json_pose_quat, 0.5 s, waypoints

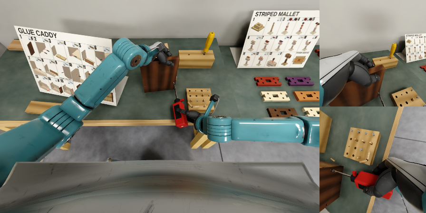R 375 -96 859, 57 72 -40, 6 -52 -85, 36, tips 16 20 124, 19 70 125, 4 71 125. L 543 -47 989, 1 -68 -74, -100 -4 2, 11, tips 17 -35 124, 21 -62 125, 4 -61 125. Base. Head 0 62. Camera 110 0 1410, 47 0 -88, 0 -100 0
{"right": {"position": [0.375, -0.096, 0.859], "rotation": [0.473, -0.829, 0.119, -0.275], "gripper": 0.036, "thumb": [0.016, 0.020, 0.124], "index": [0.019, 0.070, 0.125], "middle": [0.004, 0.071, 0.125]}, "left": {"position": [0.543, -0.047, 0.989], "rotation": [0.257, 0.674, -0.644, 0.255], "gripper": 0.011, "thumb": [0.017, -0.035, 0.124], "index": [0.021, -0.062, 0.125], "middle": [0.004, -0.061, 0.125]}, "base": [0.000, 0.000, 0.000], "head": [-0.001, 1.081]}

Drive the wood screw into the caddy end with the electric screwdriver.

{"right": {"position": [0.379, -0.095, 0.861], "rotation": [0.478, -0.825, 0.122, -0.276], "gripper": 0.021, "thumb": [0.022, 0.054, 0.113], "index": [0.020, 0.047, 0.118], "middle": [0.005, 0.059, 0.121]}, "left": {"position": [0.541, -0.047, 0.977], "rotation": [0.261, 0.678, -0.643, 0.243], "gripper": 0.000, "thumb": [0.022, -0.078, 0.098], "index": [0.020, -0.032, 0.110], "middle": [0.005, -0.044, 0.117]}}
